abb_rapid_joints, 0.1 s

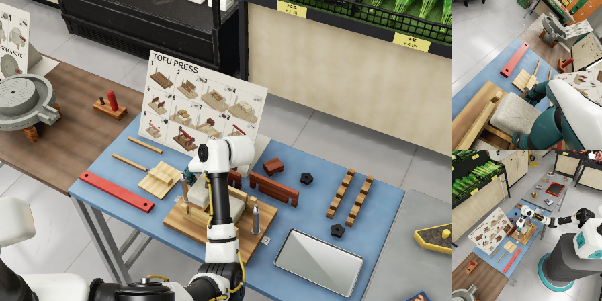R joints 30 20 100 53 -103 -42, 512 -239 135, 0 0 -100, 49 87 0, 51, tips 15 13 125, 24 79 125, 6 79 125, -10 43 56, -22 42 51. Torso joints 357. Base. Camera -284 -354 1228, 65 4 -76, 1 -100 -4
MoveAbsJ [30.4,19.9,100.2,53.3,-103.2,-42.2], vmax, fine, tool0;
g_MoveTo 51.3;
Set_thumb [14.8,12.6,124.5];
Set_index [24.0,78.8,125.4];
Set_middle [6.5,79.0,125.0];
Set_ring [-9.8,43.0,56.0];
Set_little [-22.1,41.9,50.8];
Set_torso [357.0];
Set_base [0.0,0.0,0.0];

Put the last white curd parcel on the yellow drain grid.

MoveAbsJ [30.2,19.5,99.8,52.8,-102.8,-42.7], vmax, fine, tool0;
g_MoveTo 36.7;
Set_thumb [16.1,38.6,119.5];
Set_index [23.1,67.4,123.8];
Set_middle [6.0,66.1,121.3];
Set_ring [-9.9,43.2,55.9];
Set_little [-21.7,41.8,51.0];
